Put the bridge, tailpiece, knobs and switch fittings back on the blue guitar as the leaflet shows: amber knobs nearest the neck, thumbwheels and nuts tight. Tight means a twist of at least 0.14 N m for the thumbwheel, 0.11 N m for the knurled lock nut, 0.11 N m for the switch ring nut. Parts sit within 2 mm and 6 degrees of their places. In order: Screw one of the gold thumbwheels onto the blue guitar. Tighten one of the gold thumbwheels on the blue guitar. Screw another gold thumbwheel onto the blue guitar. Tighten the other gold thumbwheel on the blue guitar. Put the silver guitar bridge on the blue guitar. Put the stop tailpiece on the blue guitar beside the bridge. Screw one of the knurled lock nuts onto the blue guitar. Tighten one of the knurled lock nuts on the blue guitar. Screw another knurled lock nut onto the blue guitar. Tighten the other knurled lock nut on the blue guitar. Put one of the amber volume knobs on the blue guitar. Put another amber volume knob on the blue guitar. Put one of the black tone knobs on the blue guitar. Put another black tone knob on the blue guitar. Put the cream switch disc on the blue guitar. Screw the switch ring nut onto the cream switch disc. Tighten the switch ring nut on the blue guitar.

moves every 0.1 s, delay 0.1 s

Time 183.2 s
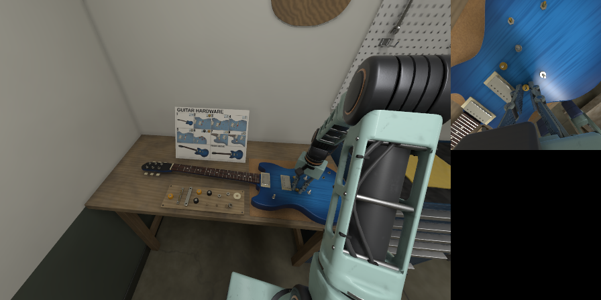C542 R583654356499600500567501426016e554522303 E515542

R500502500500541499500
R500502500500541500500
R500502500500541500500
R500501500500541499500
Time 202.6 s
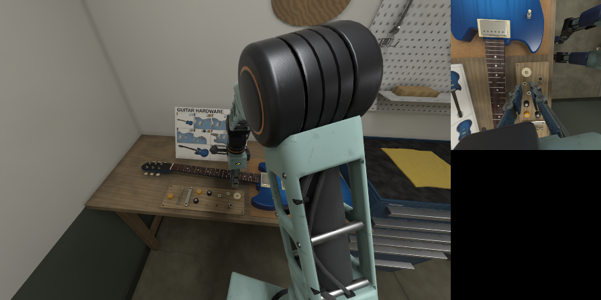C542 R505639356500600500519500402021e514515288 E515542

R462498500500483500500
R461500500500482500500
R462502500500482501500
R464502500500482501500
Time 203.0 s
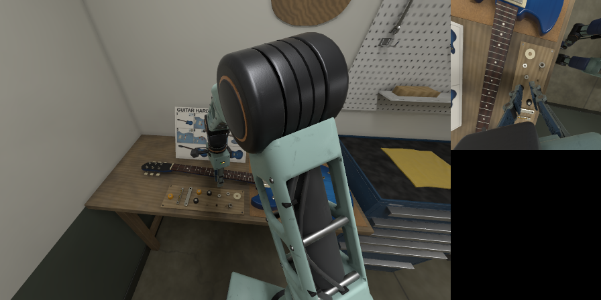C542 R489639356501600500544500410021e509518289 E515542

R465501500501482501503
R465501500501482500500
R467499501500483500500
R468500501500483501500
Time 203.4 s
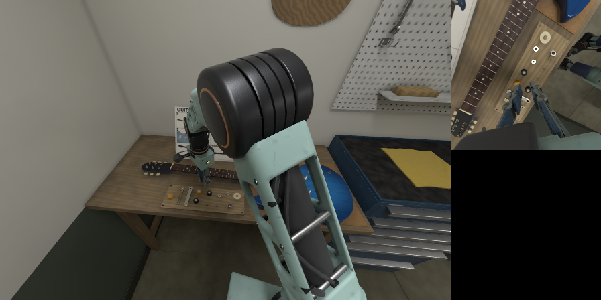C542 R473640356500600500567500425024e504521291 E515542

R469501500500482501500
R470503499500482500500
R470505498500483500500
R472507498500483501500
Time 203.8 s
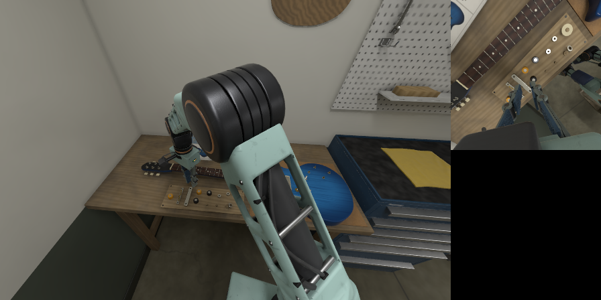C542 R460640356500600500584500446024e499525293 E515542

R474508499500482501500
R478511500501482501500
R481515500501482500500
R486518499500483500500
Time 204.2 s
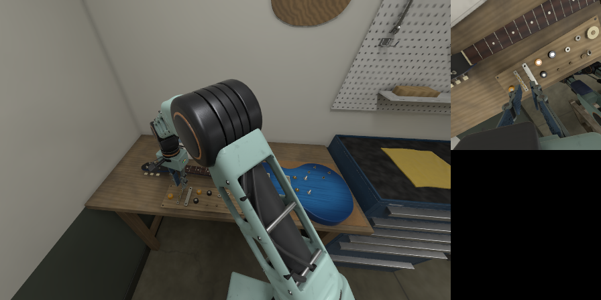C542 R449645356500600500596500471024e495531297 E515542

R492521499500484501500
R497522499500489501500
R500521499
R500520500
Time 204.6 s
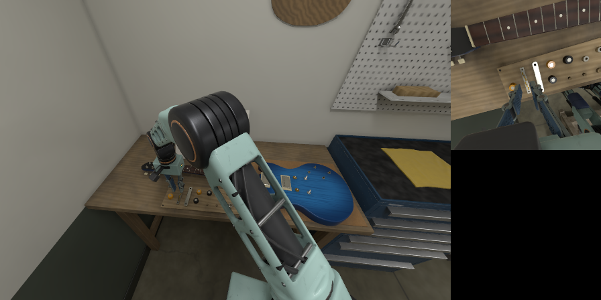C542 R446654355500600500599500490024e493535300 E515542

R500518500
R501512500
R500504500
hold
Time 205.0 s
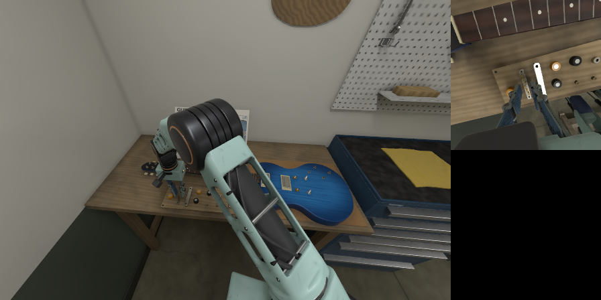C542 R446660355499600500599501490024e492538302 E515542

hold
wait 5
R500503500500499500500
R500505501
R501507501
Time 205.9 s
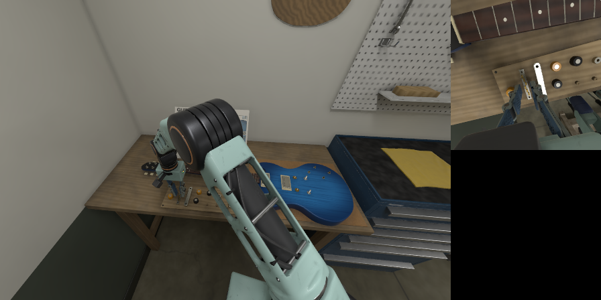C542 R446661355499600500600501490024e492538302 E515542

R501507501
R501508501
R500506501
R500504500
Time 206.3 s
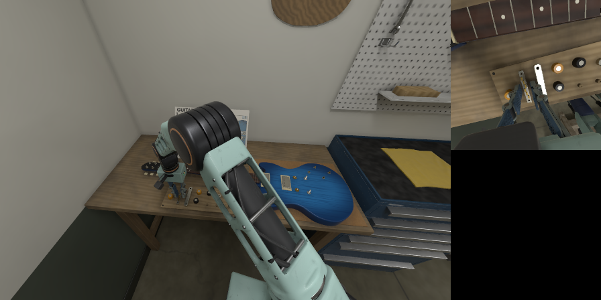C542 R446664356499600500600501490024e491540303 E515542

hold
hold
R500500500500500500484
hold
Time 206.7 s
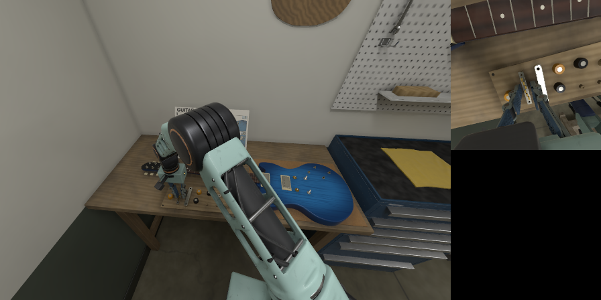C542 R446664356499600500600501490024e491540303 E515542

hold
hold
hold
hold
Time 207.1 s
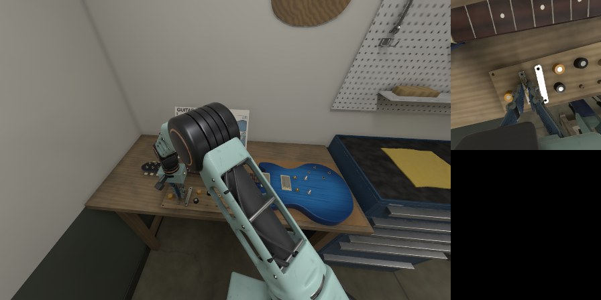C542 R446664356499600500600501490011e491540303 E515542

R500500500500500500495
hold
hold
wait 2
R500497500
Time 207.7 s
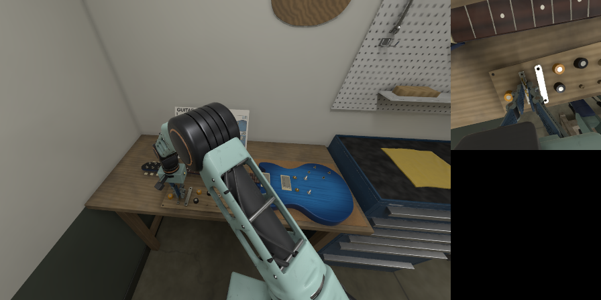C542 R446664356499600500600501490011e491540303 E515542

R500494500
R501490500
R501488501
R500482501
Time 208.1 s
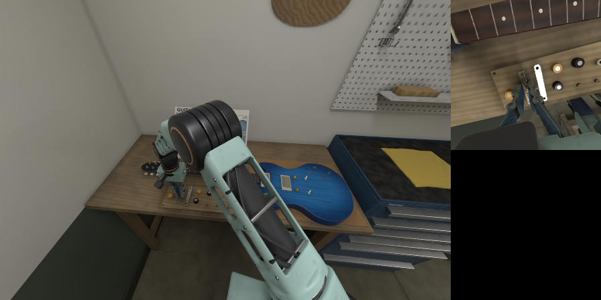C542 R447661356499600500600501490011e492538302 E515542

R500478500
R500475500
R500473501
R503473501
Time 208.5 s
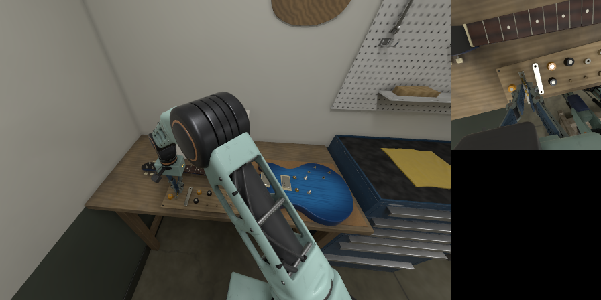C542 R447650356499600500600501490011e495533299 E515542

R509474500
R517479500
R523483500500501500500
R528489502
